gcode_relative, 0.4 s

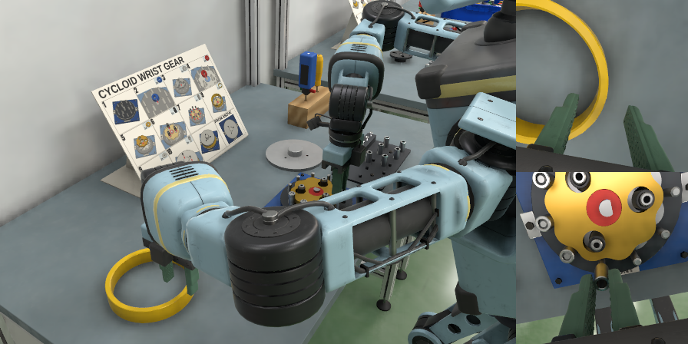R 326 39 92, 0 0 -100, 0 -100 0, 15. L 458 431 67, 0 0 -100, -100 0 0, 47. Base. Camera 12 855 688, 46 -70 -54, -84 -54 0

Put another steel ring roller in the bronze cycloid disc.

T1 G91 G1 X-0.1 Y0.1 Z-4.8 A0.0 B0.0 C0.0 S0.0
